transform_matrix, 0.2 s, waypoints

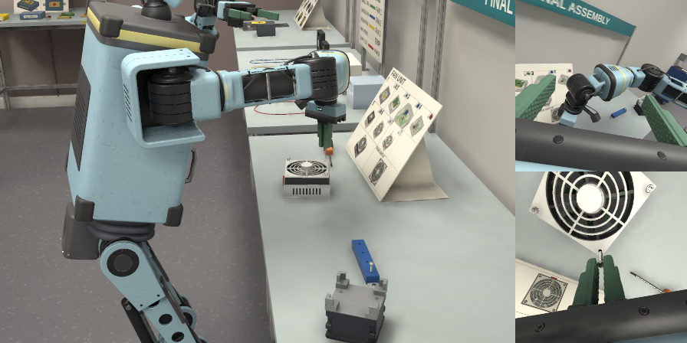R 509 46 120, 0 0 -100, -42 91 0, 8. L 386 217 459, 49 -87 -7, -86 -49 14, 110. Base. Camera -220 -1513 756, 29 87 -39, 94 -33 -2
right matrix: -0.906 -0.424 -0.004 0.509 -0.424 0.906 -0.002 0.046 0.004 0.000 -1.000 0.120; gripper: 0.008
left matrix: 0.155 -0.858 0.490 0.386 0.007 -0.495 -0.869 0.217 0.988 0.138 -0.071 0.459; gripper: 0.110
base: 0.000 0.000 0.000

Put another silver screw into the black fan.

right matrix: -0.903 -0.430 -0.002 0.510 -0.430 0.903 0.002 0.045 0.001 0.003 -1.000 0.119; gripper: 0.000
left matrix: 0.153 -0.858 0.490 0.386 0.007 -0.495 -0.869 0.216 0.988 0.137 -0.070 0.460
